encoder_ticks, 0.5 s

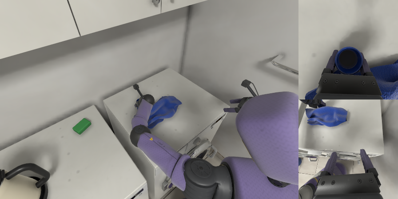R joints 90 49 -71 115 -99 55 13, 418 -28 171, 44 63 -64, 82 -57 0, 60. L joints 78 59 -78 65 -128 54 52, 509 423 32, 53 36 -76, 56 -83 0, 51. Torso joints 313. Camera -95 271 707, 69 11 -72, 13 -99 -3
3072,2603,1236,3360,926,2675,2195,60,2936,2714,1160,2786,591,2660,2637,51,313

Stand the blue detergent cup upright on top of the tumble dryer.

3072,2604,1236,3360,926,2675,2196,60,2953,2740,1168,2827,595,2694,2640,46,313
